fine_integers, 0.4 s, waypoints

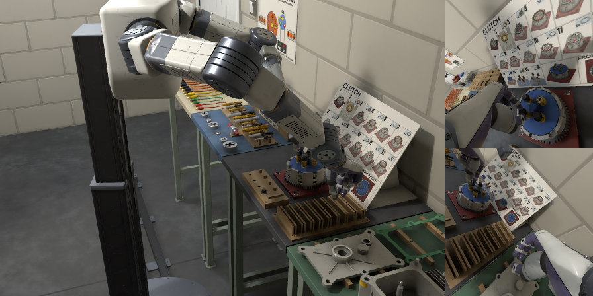R 566 -297 1022, 0 0 -100, 71 70 0, 10, tips 15 34 124, 23 59 125, 6 59 126, -10 40 66, -21 39 59. L 506 28 979, -1 0 -100, -55 -84 1, 0, tips 15 -36 123, 16 -59 125, 6 -44 70, -10 -40 62, -21 -40 56. Base. Camera 290 -1412 1746, -2 89 -46, 100 1 -2
56608,-29660,102161,-12180,-28951,-1,1005,1533,3421,12435,2322,5921,12499,601,5932,12560,-1007,3996,6598,-2137,3917,5930,50588,2769,97859,30060,-8962,-78,0,1482,-3632,12345,1574,-5866,12498,649,-4377,6992,-972,-4002,6189,-2104,-3969,5595,0,0,0

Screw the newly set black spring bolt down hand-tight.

56644,-29662,102162,-12180,-28953,6,1005,1611,3469,12436,2321,5924,12498,599,5929,12562,-1012,4003,6551,-2074,3927,5880,50615,2711,97936,22595,-21619,-182,0,1638,-5340,11681,1880,-4052,11791,653,-4385,6527,-964,-4097,5748,-2084,-4044,5253,-2,-4,0
